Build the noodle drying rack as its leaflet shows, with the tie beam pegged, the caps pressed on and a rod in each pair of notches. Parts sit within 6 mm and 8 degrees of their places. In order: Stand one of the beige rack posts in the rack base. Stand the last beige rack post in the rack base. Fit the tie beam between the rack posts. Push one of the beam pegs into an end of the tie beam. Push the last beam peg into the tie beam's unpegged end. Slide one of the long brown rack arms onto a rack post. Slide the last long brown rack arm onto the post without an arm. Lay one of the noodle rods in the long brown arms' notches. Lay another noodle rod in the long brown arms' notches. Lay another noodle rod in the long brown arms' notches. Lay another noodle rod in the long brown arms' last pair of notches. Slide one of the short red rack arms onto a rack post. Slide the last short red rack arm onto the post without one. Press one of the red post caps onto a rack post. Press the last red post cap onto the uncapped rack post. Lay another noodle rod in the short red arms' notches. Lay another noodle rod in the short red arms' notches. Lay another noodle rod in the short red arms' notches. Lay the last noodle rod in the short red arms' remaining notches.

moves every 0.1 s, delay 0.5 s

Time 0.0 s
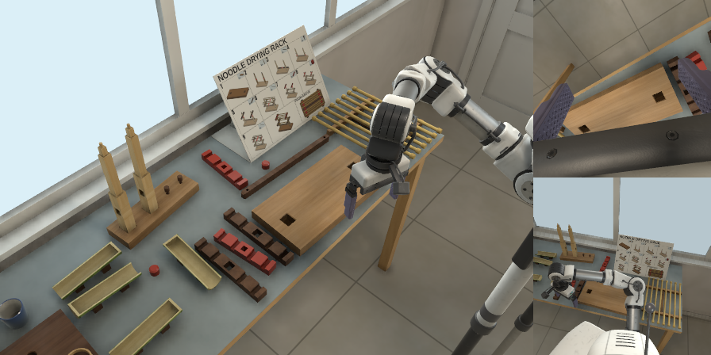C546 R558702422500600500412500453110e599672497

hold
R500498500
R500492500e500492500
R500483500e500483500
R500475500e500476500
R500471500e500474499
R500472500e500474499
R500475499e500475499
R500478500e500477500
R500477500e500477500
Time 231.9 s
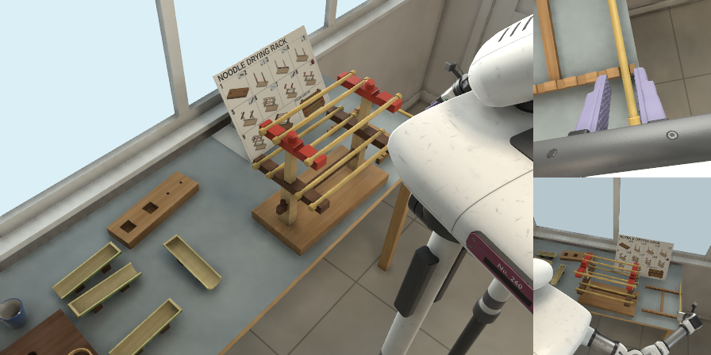C546 R635755574458582539568500573026e659707461

R489514511
R492510507
R496506504
hold
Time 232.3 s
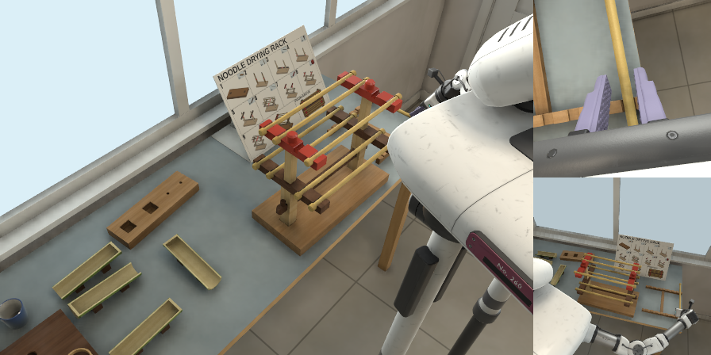C546 R626767582458582538568501574026e651711469

hold
R500499500500500500474
hold
hold
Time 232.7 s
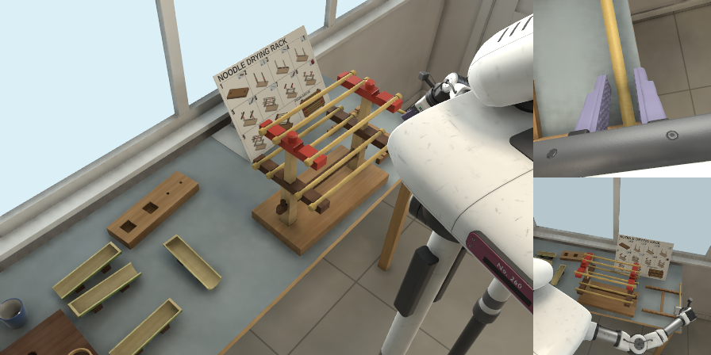C546 R623771585458582539568500573026e647713473

hold
hold
hold
hold
hold
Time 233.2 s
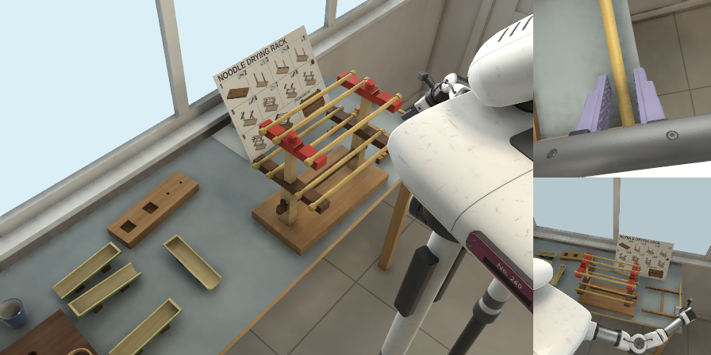C546 R623771586458582539568500573011e646713473

R500491499
R500480499
R497468497
R492461494
R485451489
R478443484500500501500
R475438480
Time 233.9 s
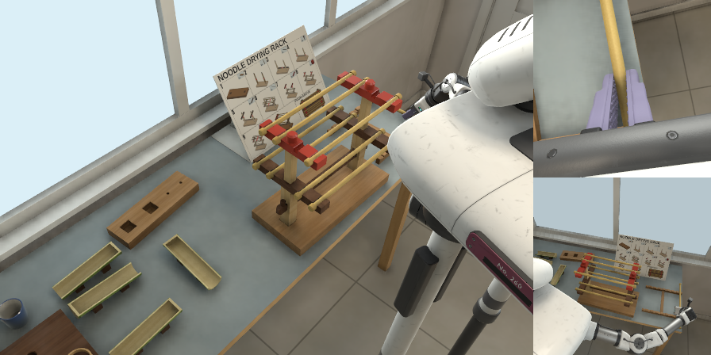C546 R623769585458582539568500573011e648711473

R475438477500499501500
R473439475500496501500
R470441474500491500500
R468443472500485500500
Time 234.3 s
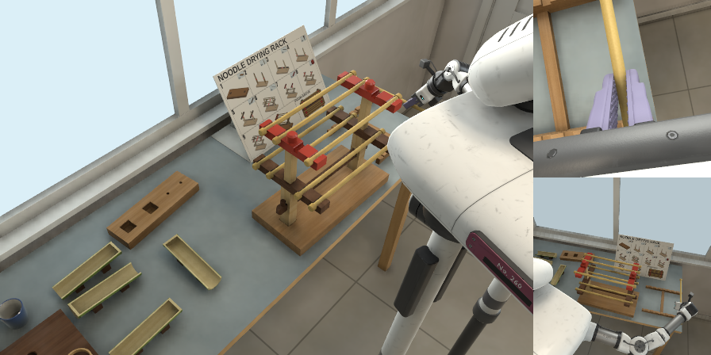C546 R619752582458582539568500573011e654703469

R467445469500480500500
R468448466499476501500
R469451463499474501500
R470454462499473501500
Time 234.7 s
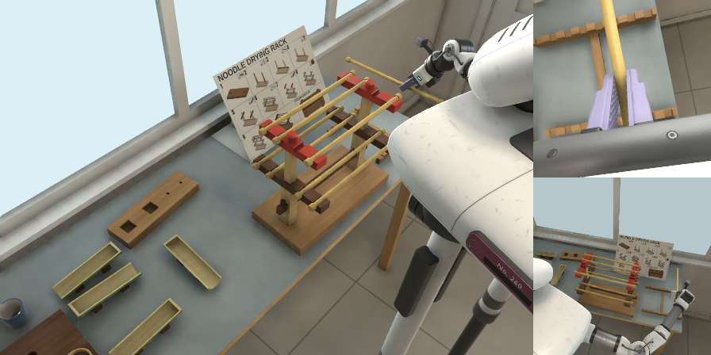C546 R608728573457582538566500575011e660693465

R471457461500472501500
R471461460500472501500
R470465459500472500500
R470468457500473500500
